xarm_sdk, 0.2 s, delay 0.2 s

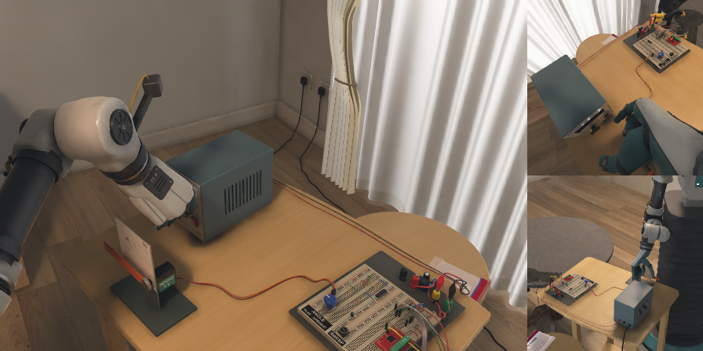R 385 -286 111, 53 41 -75, 0 -88 -48, 39, tips 15 10 125, 15 84 125, 6 43 74, -10 40 66, -21 39 60. Camera -202 -582 594, 81 18 -56, 23 -97 1
arm.set_servo_cartesian([385.0, -286.4, 111.2, -147.4, -27.5, -16.6])
arm.set_gripper_position(345)
arm.move_thumb(15.2, 9.6, 124.5)
arm.move_index(15.3, 83.9, 125.3)
arm.move_middle(6.0, 43.3, 74.4)
arm.move_ring(-9.7, 40.1, 66.4)
arm.move_little(-21.4, 39.3, 60.0)

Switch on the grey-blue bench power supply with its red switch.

arm.set_servo_cartesian([401.7, -283.2, 74.8, -147.4, -27.5, -16.6])
arm.set_gripper_position(348)
arm.move_thumb(15.3, 9.3, 124.5)
arm.move_index(15.3, 84.0, 125.3)
arm.move_ring(-9.7, 40.8, 66.0)
arm.move_little(-21.3, 39.4, 60.0)
